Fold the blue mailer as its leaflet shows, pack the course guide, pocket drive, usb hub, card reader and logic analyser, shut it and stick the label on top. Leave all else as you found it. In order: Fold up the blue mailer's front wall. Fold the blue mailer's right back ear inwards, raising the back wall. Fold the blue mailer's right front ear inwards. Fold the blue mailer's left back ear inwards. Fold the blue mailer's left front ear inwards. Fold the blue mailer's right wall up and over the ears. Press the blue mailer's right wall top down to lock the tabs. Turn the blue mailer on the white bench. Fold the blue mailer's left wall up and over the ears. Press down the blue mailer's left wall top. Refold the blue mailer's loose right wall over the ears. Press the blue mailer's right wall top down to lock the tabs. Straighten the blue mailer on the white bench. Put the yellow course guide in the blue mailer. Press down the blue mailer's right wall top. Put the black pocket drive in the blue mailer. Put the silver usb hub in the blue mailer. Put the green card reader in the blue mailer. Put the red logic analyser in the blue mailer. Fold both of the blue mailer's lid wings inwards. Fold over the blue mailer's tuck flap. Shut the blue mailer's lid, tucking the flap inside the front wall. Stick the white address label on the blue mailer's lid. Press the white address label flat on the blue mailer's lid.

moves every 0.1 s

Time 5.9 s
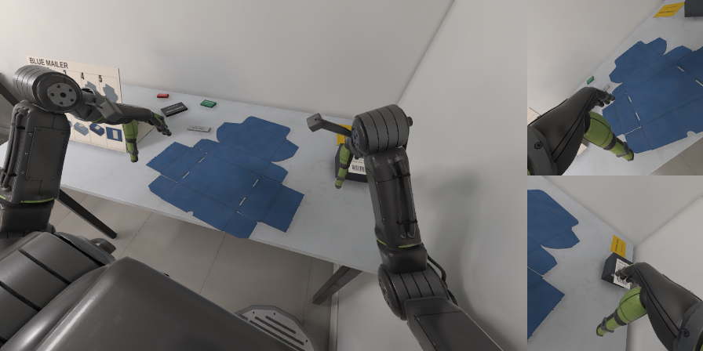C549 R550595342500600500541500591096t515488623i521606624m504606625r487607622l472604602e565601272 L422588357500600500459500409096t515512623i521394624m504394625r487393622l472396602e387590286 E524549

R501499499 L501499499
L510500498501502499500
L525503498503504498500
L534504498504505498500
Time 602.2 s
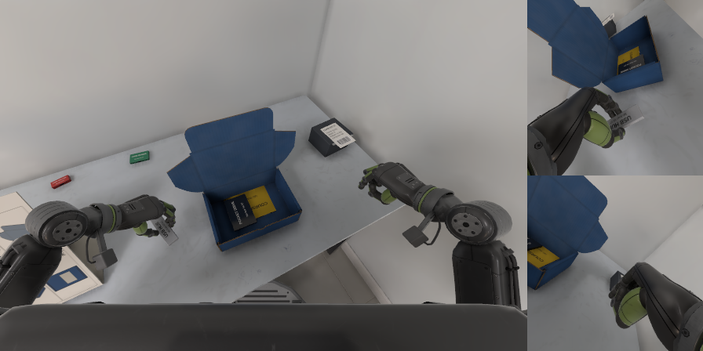C554 R564612323481591538458458580000t521544581i517548624m506543574r490540566l478539560e590616222 L431630302500600500430500428024t514475624i523436626m507435625r490457556l478458551e385597218 E500555

L527488501500519500500
L528489501500518500500
L529490502500517500500
L531491505500515499500
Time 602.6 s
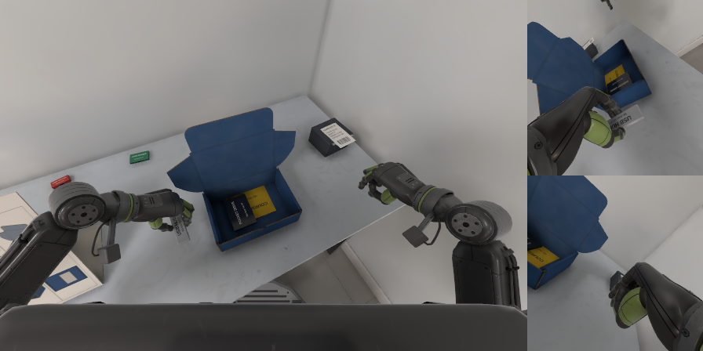C554 R564612323481591538458458580000t521544581i517548624m506543574r490540566l478539560e590616222 L443625302499600500414499449024t514475624i523436626m507435625r490457556l478458551e381597231 E500555

L536493510500510499500
L541496513499506499500e522524543
L543498516500504500500
L543498518500503500500
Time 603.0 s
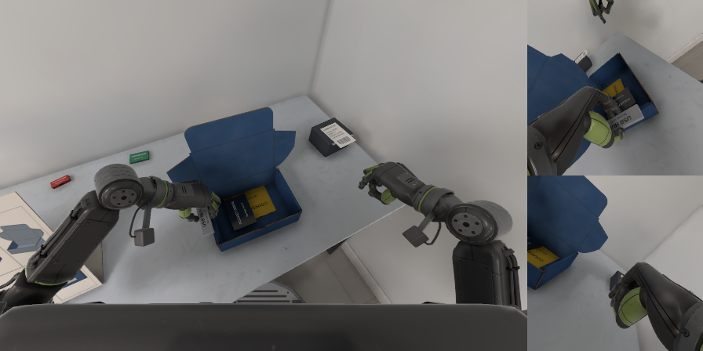C554 R564612323481591538458458581000t521544581i517548624m506543574r490540566l478539560e590616222 L461624308499600500409499458024t514475624i523436626m507435625r490457556l478458551e389605249 E500555

L542499519500503499500
L541500520500503499500
L541500520
L542500521e540511530
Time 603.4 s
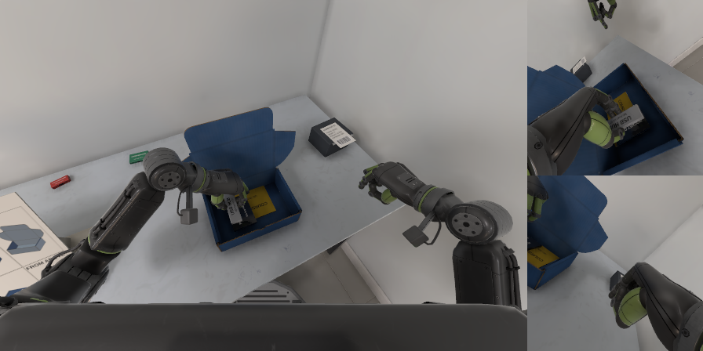C554 R564612323481591538458458581000t521544581i517548624m506543574r490540566l478539560e590616222 L478624317500600499408499461024t514475624i523436626m507435625r490457556l478458551e403611266 E500555

L541500521
L539502521
L531515518
L522528515
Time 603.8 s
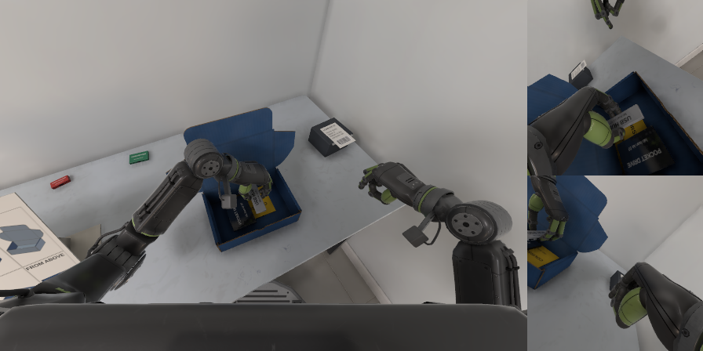C554 R563612323481591538458458581000t521544581i517548624m506543574r490540566l478539560e589616222 L493629325500600499408499461024t514475624i523436626m507435625r490457556l478458551e418613276 E500555

L513535512
L507535509t504475492m499512495
L503530504
L500522501
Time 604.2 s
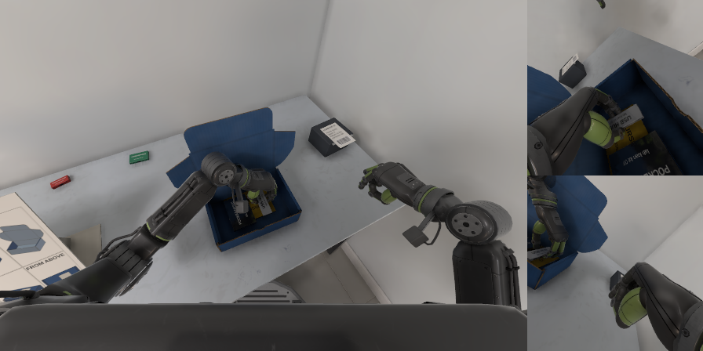C554 R563612323481591538458458581000t521544581i517548624m506543574r490540566l478539560e589616222 L497643329500600499408500461024t515475624i523436626m506435625r490457556l478458551e422616274 E500555

L499514500
L499510500501500500500
hold
hold
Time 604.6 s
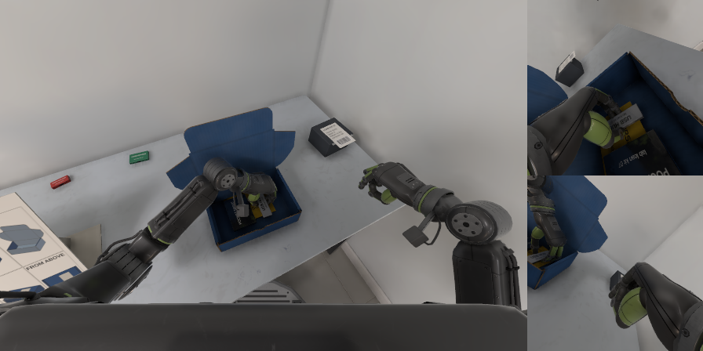C554 R563612323481591538458458580000t521544581i517548624m506543574r490540566l478539560e589616222 L497647329500600500408500461024t515475624i523436626m506435625r490457556l478458551e422617272 E500555

hold
Lt501487497i499507498m500506498
Lt499500500i500501500m500501500
Lt500502500i500498500m500498500
Lt500503500i500496500m500496500
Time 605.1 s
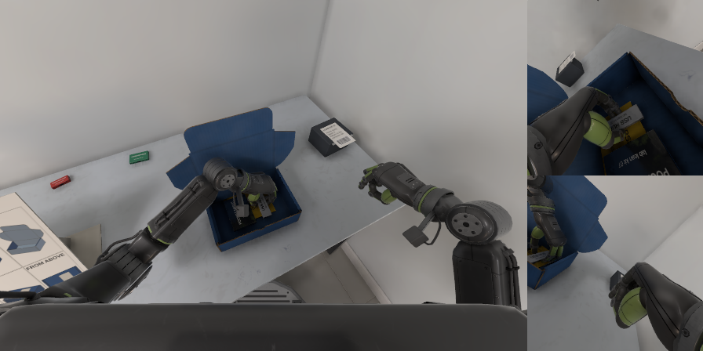C554 R563612323481591538458458580000t521544581i517548624m506543574r490540566l478539560e589616222 L497647329500600500408500461028t514478624i523435626m506434625r490457556l478458551e422617272 E500555

Lt501507500i500488500m500490500r500501502l500501501
Lr500503503l501503503
Lt500502500i500494499r500502506l501502505
Lt500499500r500501504l500501503
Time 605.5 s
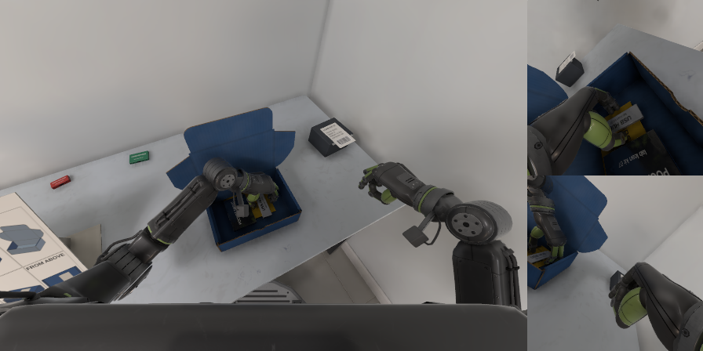C554 R563612323481591538458458580000t521544581i517548624m506543574r490540566l478539560e589616222 L497647329500600500408500461043t515483624i523424625m506425625r490460561l479461555e422617272 E500555

Lr500500503l500500502
Lr500500502l500500502
L499493499r500500502
L499480499r500500502l500500502
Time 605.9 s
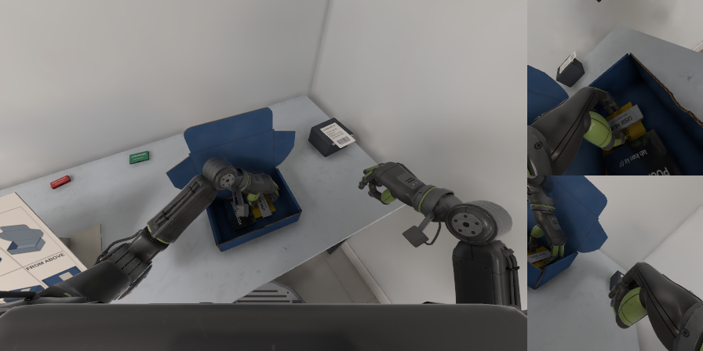C554 R563612323481591538458458580000t521544581i517548624m506543574r490540566l478539560e589616222 L497645329500600500408500460042t515482624i523424625m506425625r490460564l478461557e422617272 E500555

L498468497r500500502
L497462493r500500502l500500502
L491462487
L483466482l501500501e489497500
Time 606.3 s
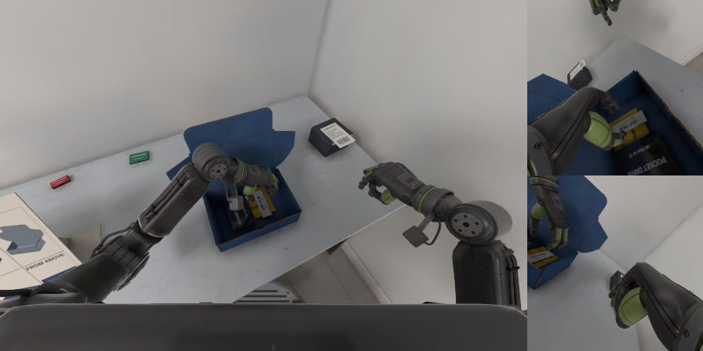C554 R563612323481591538458458580000t521544581i517548624m506543574r490540566l478539560e589616222 L494629326500600501408500461042t515482624i523424625m506424625r490460566l478461559e420614276 E500555

L482476484
L490489491
L497497497
hold
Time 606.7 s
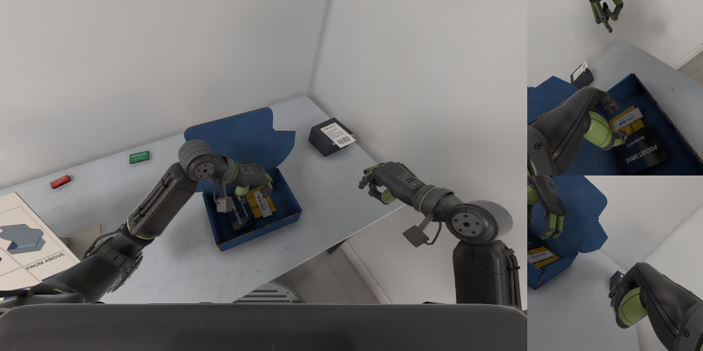C554 R564612323481591538458458580000t521544581i517548624m506543574r490540566l478539560e590616222 L491625322500600500408500461042t515482624i523424625m506424625r490460566l479461559e417614275 E500555

hold
L481499490t500512500i500488500m500488500
L462497481
L453496476
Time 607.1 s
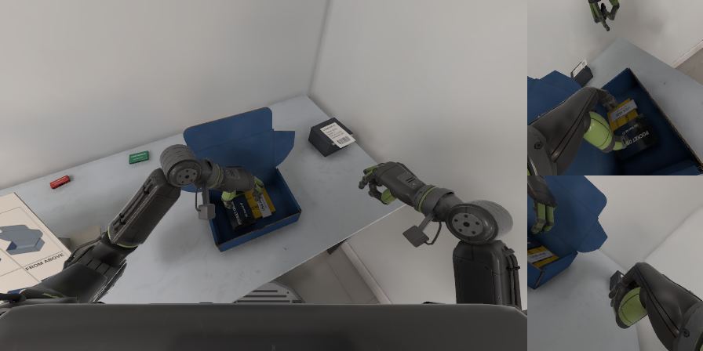C554 R563612323481591538458458580000t521544581i517548624m506543574r490540566l478539560e589616222 L481624317500600500408500460063t515492624i523414625m506414625r490460566l479461559e410613270 E500555

L452496476500499500500i500498500
L452497478500496500500e460487461
L451498481499493500500
L452500481499491500500
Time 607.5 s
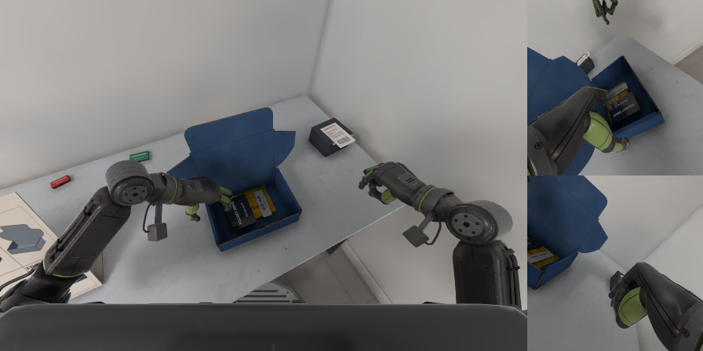C554 R564612323481591538458458580000t521544581i517548624m506543574r490540566l478539560e590616222 L460623309500600500411500454066t515494624i523413625m506413625r490460566l479461559e392607254 E500555

L453501480500491500500e467475449
L454503482500490501500
L457506486500488501500e483478450
L460512493499485500500
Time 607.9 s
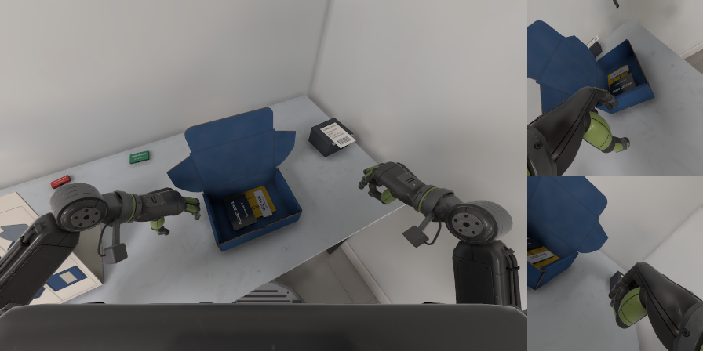C554 R564612323481591538458458580000t521544581i517548624m506543574r490540566l478539560e590616222 L442625302501600501420501440066t515494624i523413625m506413625r490460566l479461559e381597232 E500555

L463516499499482500500
L464517503500481501500
L465516504500481501500
L466515506500481501500
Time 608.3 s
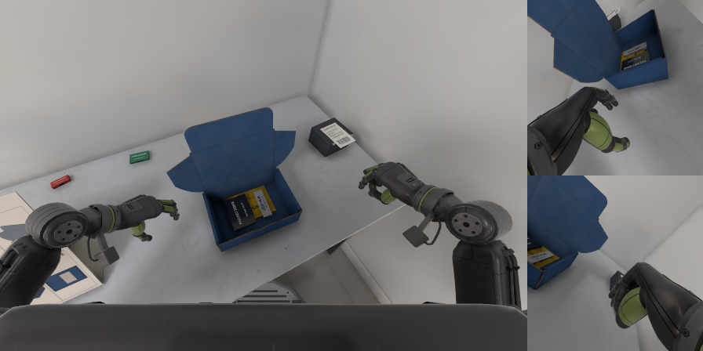C554 R564612323481591538458458580000t521544581i517548624m506543574r490540566l478539560e590616222 L426633303501600500440501420066t515494624i523413625m506413625r490460566l479461559e383596217 E500555

L468514511500480501500
L471510518500480501500e512513500
L474506524500481500500
L476504526500481500500
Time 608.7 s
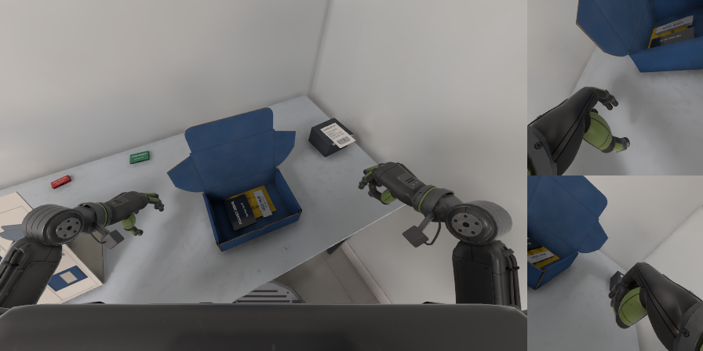C554 R564612323481591538458458580000t521544581i517548624m506543574r490540566l478539560e590616222 L414637311501600500465500406066t515494624i523413625m506413625r490460566l479461559e388600216 E500555

L476504526500481500500
L476504526500481501500
L475505527500481501500
L478504532500481500500
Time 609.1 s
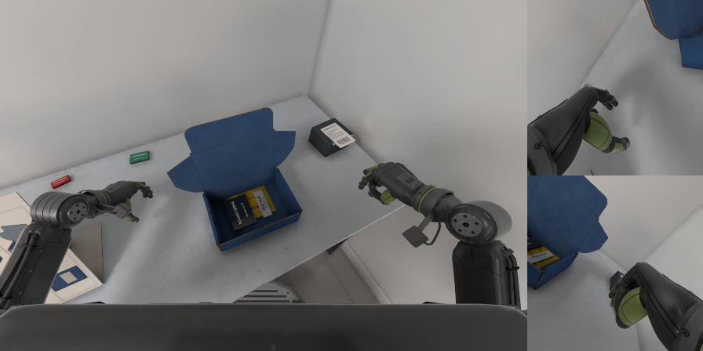C554 R564612323481591538458458580000t521544581i517548624m506543574r490540566l478539560e590616222 L403639323500600500493500400066t515494624i523413625m506413625r490460566l479461559e390605224 E500555

L482502539500481500500
L484500545500481501500
L484500549500481501500
L485500550501481501500
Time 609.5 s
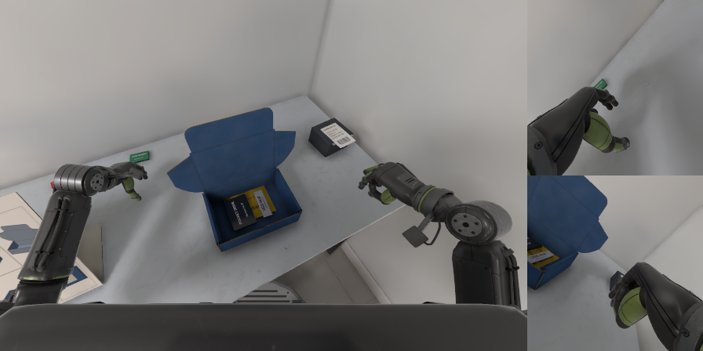C554 R564612323481591538458458580000t521544581i517548624m506543574r490540566l478539560e590616222 L396640342501600499521499402066t515494624i523413625m506413625r490460566l479461559e394610243 E500555

L486499549501482501500
L483499546501488501500
L479499544501494500500
L475500542501499500500
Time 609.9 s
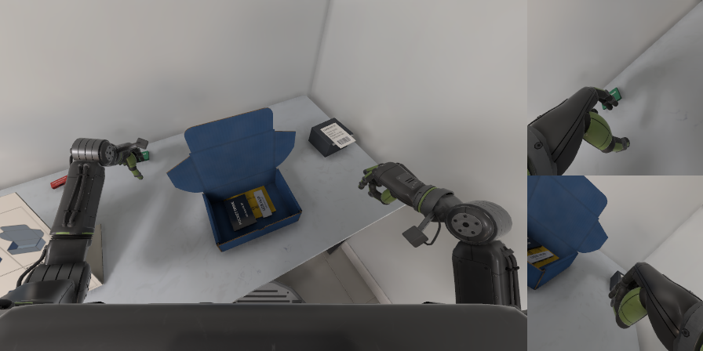C554 R564612323481591538458458581000t521544581i517548624m506543574r490540566l478539560e590616222 L387640362501600500536500407066t515494624i523413625m506413625r490460566l479461559e399609263 E500555

L474500542
L474500543501502501500
L476500540501503501500
L485499524
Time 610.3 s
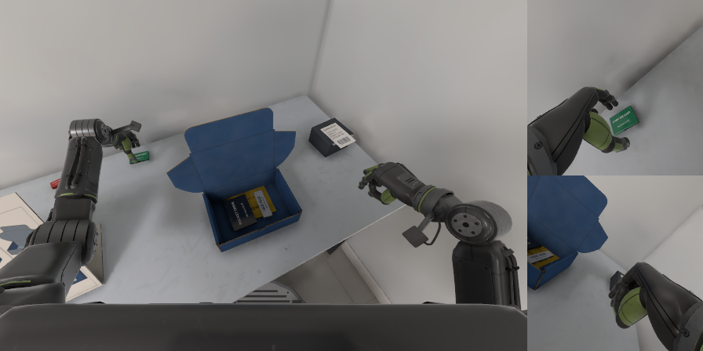C554 R564612322481591538458458581000t521544581i517548624m506543574r490540566l478539560e590616221 L377641379500600500534499406066t515494624i523413625m506413625r490460566l479461559e400599281 E500555

L495498508
hold
hold
L500499498500500500500
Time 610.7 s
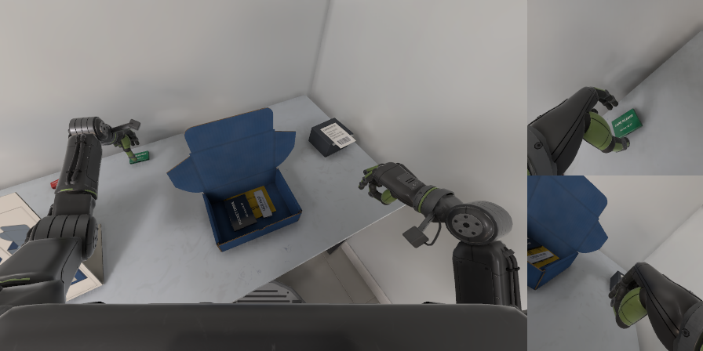C554 R564612322481591538458458580000t521544581i517548624m506543574r490540566l478539560e590616221 L376640380500600500533500406066t515494624i523413625m506413625r490460566l479461559e401598283 E500555

hold
L500505500
L499515500
L499518499
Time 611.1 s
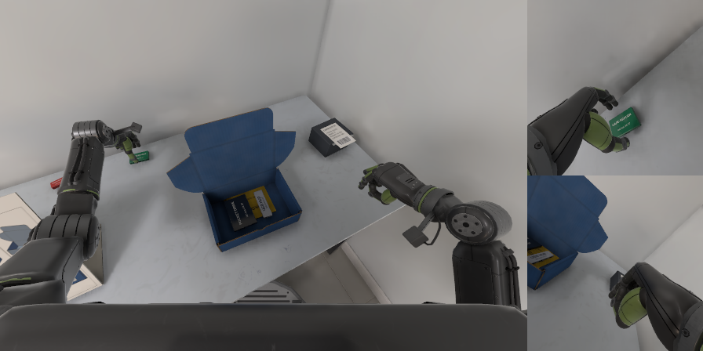C554 R564612322481591538458458581000t521544581i517548624m506543574r490540566l478539560e590616221 L376645380500600500533500406066t515494624i523413625m506413625r490460566l479461559e401598283 E500555

L499513498
L499507499
L500505499
L500504499
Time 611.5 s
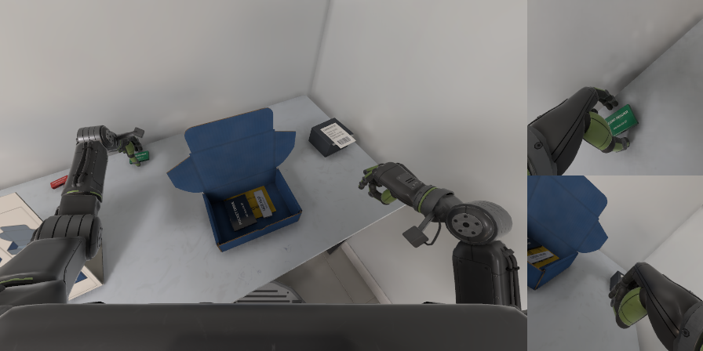C554 R564612322481591538458458580000t521544581i517548624m506543574r490540566l478539560e590616221 L376649380500600500533500406066t515494624i523413625m506413625r490460566l479461559e402599283 E500555

hold
hold
Lt500494500i500506500m500505500
hold
L501500499t500495500i500506500m500505500
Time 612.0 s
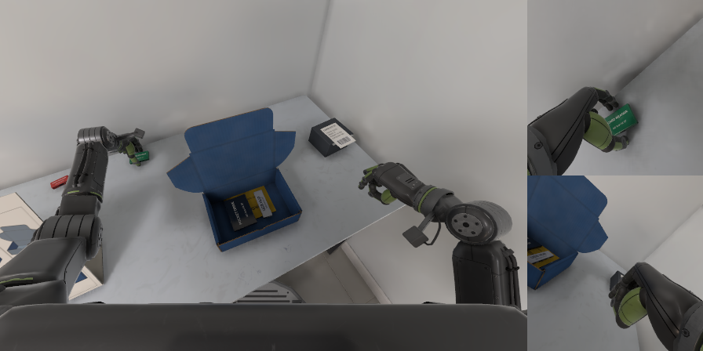C554 R564612322481591538458458581000t521544581i517548624m506543574r490540566l478539560e590616221 L376649380500600500533500406058t515490624i523418625m506416625r490460566l479461559e402599283 E500555

Lt500496500i500505500m500505500
Lt500496500i500505500m500505500
Lt500496500i500505500m500505500
Lt500496500i500505500m500505500
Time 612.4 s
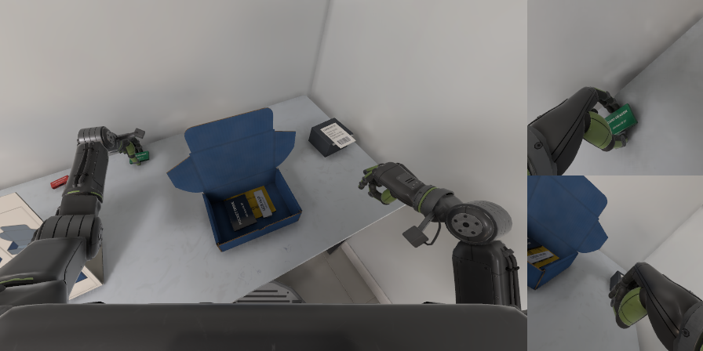C554 R564612323481591538458458580000t521544581i517548624m506543574r490540566l478539560e590616222 L376649380500600500533500406049t515487624i523424625m506421625r490460566l479461559e402599284 E500555

Lt500496500i500504500m500504500
Lt500495500i500504500m500504500
Li500504500m500504500
Lt500499500i500499500m500504500
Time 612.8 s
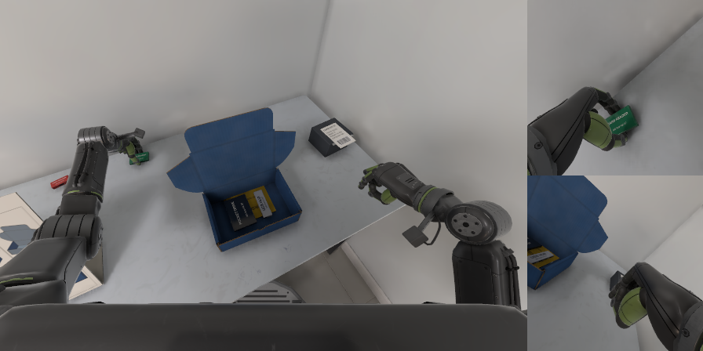C554 R564612323481591538458458580000t521544581i517548624m506543574r490540566l478539560e590616222 L376649380500600500533500406043t515485625i524428625m506427625r490460566l479461559e402599284 E500555

Li500499500m500504500
Lt501493499i500503499m500501499
Lt501482497i499508498m500505498r500499498l500500498
Lt502473495i499512498m500510497r500500497
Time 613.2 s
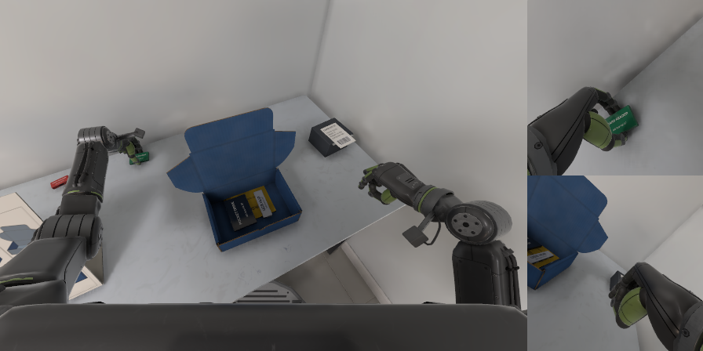C554 R564612323481591538458458580000t521544581i517548624m506543574r490540566l478539560e590616222 L376649380500600500533500406040t515484624i523429625m506428625r490460565l479461558e402599284 E500555

Lt502473494i499512498m500511497r500500497l501500497
L500497499t502473494i499513498m499512497r500500497
L500495499i499514497r500500497l501500498
L500491499m499513496r500500497l500500498
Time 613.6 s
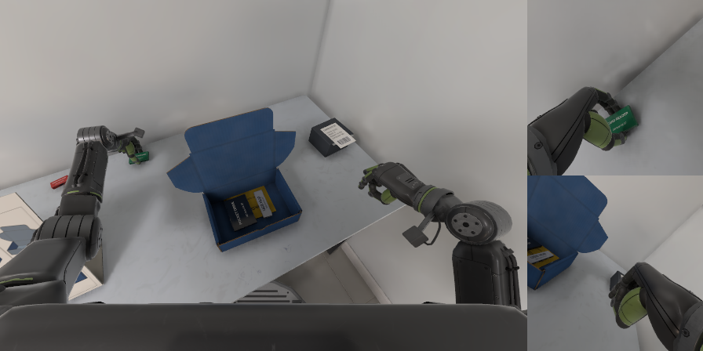C554 R564612323481591538458458581000t521544581i517548624m506543574r490540566l478539560e590616221 L376648380500600500533500406039t514483624i524429625m506428625r490460561l480461555e402599283 E500555

L500488499r500500497l500500498
L500486497
L501485496m500512496r500499497l500499498
L501490496
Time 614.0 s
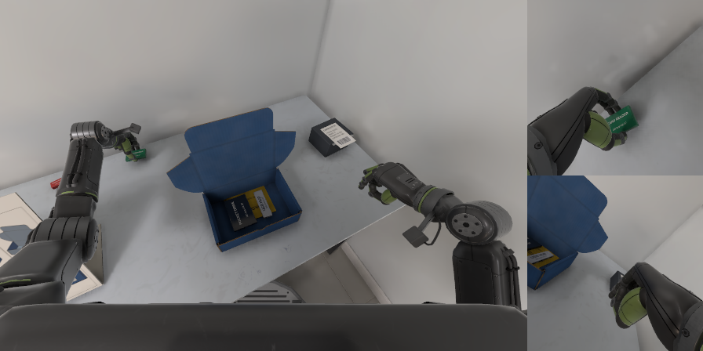C554 R564612322481591538458458580000t521544581i517548624m506543574r490540566l478539560e590616221 L376643379500600500533500406039t514483624i524429625m506428625r490459558l479460553e401599282 E500555

hold
Lt503473494r500499499l500499499
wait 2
Lr499499499l500499499
L501498499
L502498499
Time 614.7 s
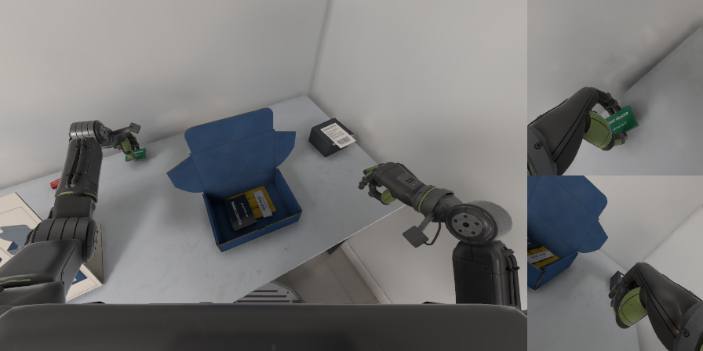C554 R564612322481591538458458580000t521544581i517548624m506543574r490540566l478539560e590616221 L376643379500600500533500406039t515483624i524429625m507428625r490458556l478458551e401599282 E500555

hold
hold
hold
L511497483500499500500
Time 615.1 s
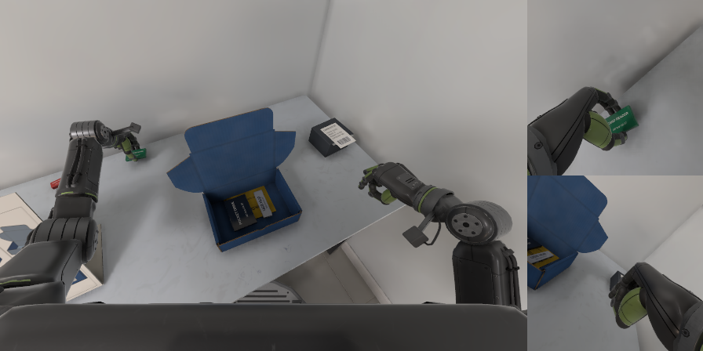C554 R564612322481591538458458581000t521544581i517548624m506543574r490540566l478539560e590616221 L376643379500600500533500406039t515483624i524429625m507428625r490458556l478458551e401599282 E500555

L522496466500498500500
L526495457500498500500
L525494457
L525495457
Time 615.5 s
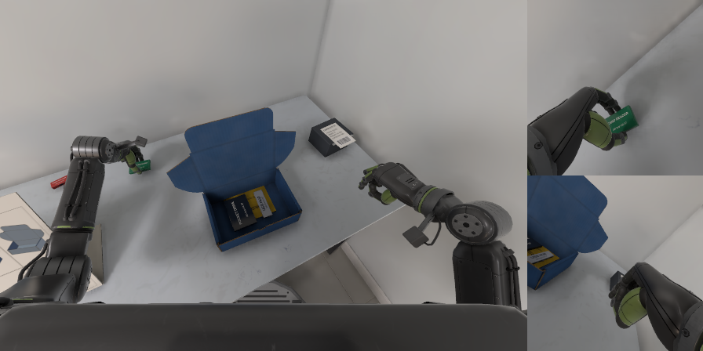C554 R564612323481591538458458580000t521544581i517548624m506543574r490540566l478539560e590616222 L387641361500600501536501407039t515483624i524429625m507428625r490458556l478458551e399608266 E500555

L525496457500502500500
L522497456500508500500
L518498454499514499500
L515497453499518499500e487496454
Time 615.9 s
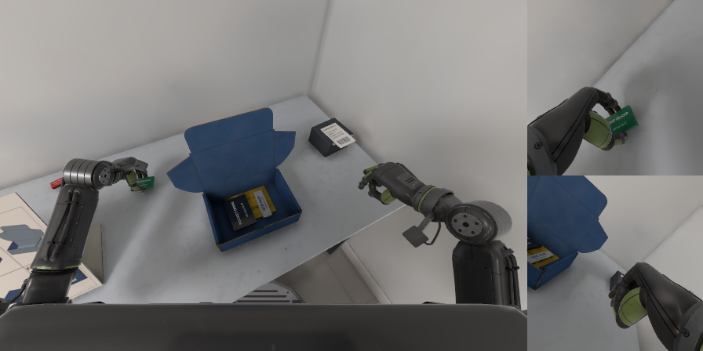C554 R564612323481591538458458580000t521544581i517548624m506543574r490540566l478539560e590616222 L396640342500600501522501403039t515483624i524429625m507428625r490458556l478458551e396611247 E500555

L514496452499519500500
L515497453499519500500
L517498456500518499500
L520497464500519499500
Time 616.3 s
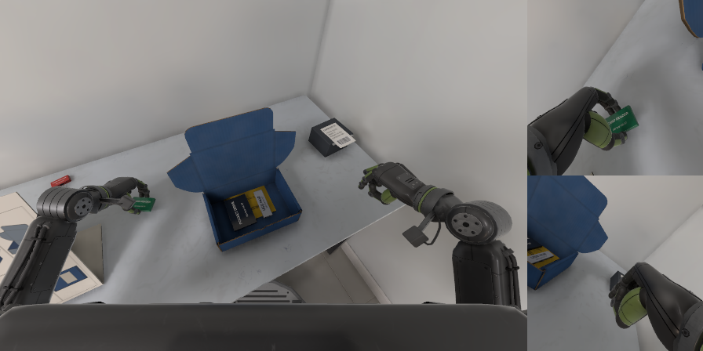C554 R564612323481591538458458580000t521544581i517548624m506543574r490540566l478539560e590616222 L403639323500600501495501400039t515483624i524429625m507428625r490458556l478458551e391607228 E500555

L523495471499520500500
L525494474499520500500
L526493474500519500500
L525493474500519500500
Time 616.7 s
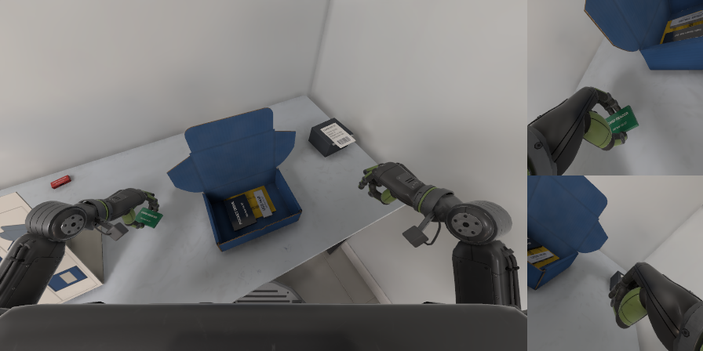C554 R564612323481591538458458580000t521544581i517548624m506543574r490540566l478539560e590616222 L414637312499600501467501406039t515483624i524429625m507428625r490458556l478458551e388601218 E500555

L525493475499520500500
L526491479499520499500
L528489484500519499500
L530487491500519500500
